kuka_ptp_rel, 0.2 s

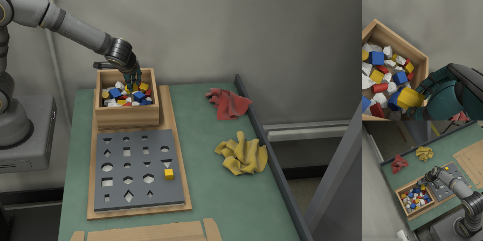R joints -1 10 1 115 46 45 -95, 449 109 177, 3 -3 -100, 42 91 -2, 22, tips 13 21 105, 18 56 105, 4 57 105. Torso joints 505. Base. Camera 421 -851 897, 15 72 -67, 99 -16 5

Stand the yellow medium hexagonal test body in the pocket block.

PTP_REL {A1 -0.21, A2 -3.22, A3 -0.24, A4 3.14, A5 0.51, A6 -7.46, A7 1.13}
GRIP(7.0)
